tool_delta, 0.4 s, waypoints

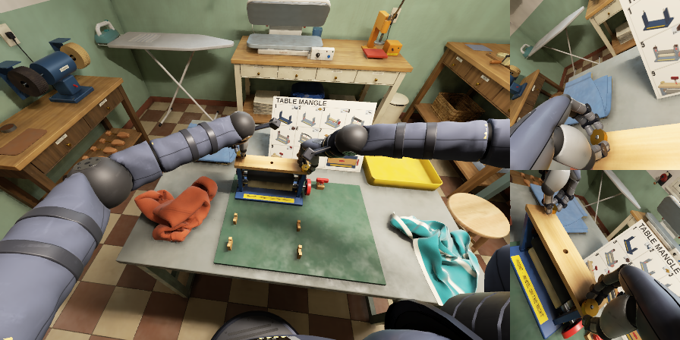R 172 507 455, 0 100 0, -39 0 92, 21, tips 15 28 125, 24 64 126, 6 64 126, -10 40 66, -21 40 59. L -52 508 522, 0 100 0, 29 0 -96, 17, tips 20 -31 124, 23 -63 125, 5 -63 125, -10 -40 58, -21 -40 53. Base. Camera 708, 0 76 66, 100 0 0

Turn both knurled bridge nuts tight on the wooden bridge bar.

R499500502501500525482t503525490i498490495m499490494r500500496l500500497 L501499500500500546485t494476491i499511497m500511495r500499499l500499499 B500500500
